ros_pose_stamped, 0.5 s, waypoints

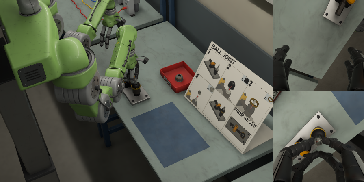R 412 217 111, 0 0 -100, -67 -74 0, 10, tips 18 -13 145, 18 13 146, -18 5 145, -18 -4 146. L 442 480 181, 0 0 -100, -91 -42 0, 126, tips 18 74 146, 18 -74 146, -18 -74 147, -18 74 147. Base. Camera -70 -1061 1260, 27 69 -67, 90 -43 -8
right_pose: {position: {x: 0.4122, y: 0.2169, z: 0.1107}, orientation: {x: 0.933, y: -0.360, z: -0.001, w: 0.002}}
right_gripper: {position: 0.0104}
right_thumb: {thumb_x: 0.0179, thumb_y: -0.0132, thumb_z: 0.1447}
right_index: {index_x: 0.0184, index_y: 0.0132, index_z: 0.1456}
right_middle: {middle_x: -0.0184, middle_y: 0.0054, middle_z: 0.1455}
right_ring: {ring_x: -0.0184, ring_y: -0.0039, ring_z: 0.1459}
left_pose: {position: {x: 0.4423, y: 0.4795, z: 0.1810}, orientation: {x: -0.842, y: 0.539, z: 0.000, w: 0.001}}
left_gripper: {position: 0.1261}
left_thumb: {thumb_x: 0.0180, thumb_y: 0.0741, thumb_z: 0.1465}
left_index: {index_x: 0.0184, index_y: -0.0743, index_z: 0.1465}
left_middle: {middle_x: -0.0184, middle_y: -0.0738, middle_z: 0.1468}
left_ring: {ring_x: -0.0184, ring_y: 0.0738, ring_z: 0.1466}
base: {forward: 0.0000, left: 0.0000, turn_left: 0.000}

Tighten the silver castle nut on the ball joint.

right_pose: {position: {x: 0.4172, y: 0.2216, z: 0.1102}, orientation: {x: 0.846, y: -0.534, z: 0.001, w: 0.001}}
right_gripper: {position: 0.0000}
right_thumb: {thumb_x: 0.0182, thumb_y: 0.0094, thumb_z: 0.1330}
right_index: {index_x: 0.0184, index_y: -0.0216, index_z: 0.1244}
right_middle: {middle_x: -0.0184, middle_y: -0.0286, middle_z: 0.1216}
right_ring: {ring_x: -0.0184, ring_y: 0.0317, ring_z: 0.1209}
left_pose: {position: {x: 0.4423, y: 0.4798, z: 0.1808}, orientation: {x: -0.842, y: 0.539, z: 0.000, w: 0.001}}
left_thumb: {thumb_x: 0.0181, thumb_y: 0.0740, thumb_z: 0.1465}
left_index: {index_x: 0.0184, index_y: -0.0738, index_z: 0.1466}
left_middle: {middle_x: -0.0184, middle_y: -0.0731, middle_z: 0.1469}
left_ring: {ring_x: -0.0184, ring_y: 0.0737, ring_z: 0.1467}
base: {forward: 0.0001, left: 0.0000, turn_left: 0.000}
